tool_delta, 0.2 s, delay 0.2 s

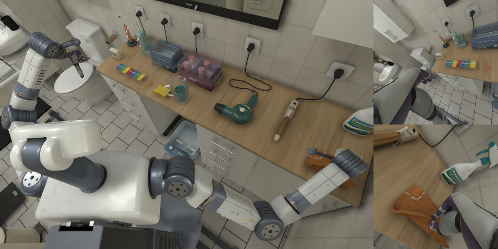R 510 832 251, 16 96 -21, 60 8 80, 0, tips 15 35 126, 16 52 126, 7 45 63, -10 43 56, -22 42 51. L -576 567 705, 0 100 0, 21 0 -98, 96, tips 15 12 123, 21 -106 124, 4 -106 125, -13 -107 122, -28 -104 102. Base. Camera 1756, -11 85 51, 99 13 0

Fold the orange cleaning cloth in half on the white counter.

R505547514520500495501t501518494i503486495m500499501r500500500l500500500 L500500500 B500500500
